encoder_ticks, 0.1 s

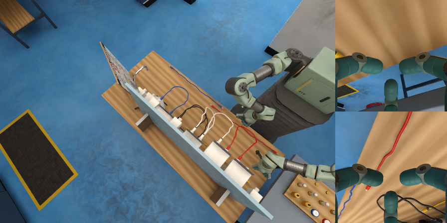R joints 98 22 -130 133 98 -90 141, 336 -179 120, 7 -30 -95, 100 0 7, 24, tips 0 -20 132, 18 10 132, -17 10 132. L joints 90 14 -123 86 109 -86 102, 521 137 80, 5 29 -95, -100 -2 -6, 24, tips 0 20 132, 17 -10 133, -17 -10 133. Torso joints 390. Base. Camera 910 -278 1301, -20 -26 -94, -69 72 -5
3160,2296,569,3561,3169,1020,3653,24,0,-20,132,18,10,132,-17,10,132,3074,2204,644,3027,3286,1071,3210,24,0,20,132,17,-10,133,-17,-10,133,390,0,0,2048

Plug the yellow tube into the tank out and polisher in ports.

3160,2296,569,3561,3169,1020,3653,24,0,-19,132,17,10,132,-17,10,132,3018,2153,682,2804,3306,1066,3054,24,0,20,132,17,-10,133,-17,-10,133,390,0,0,2048
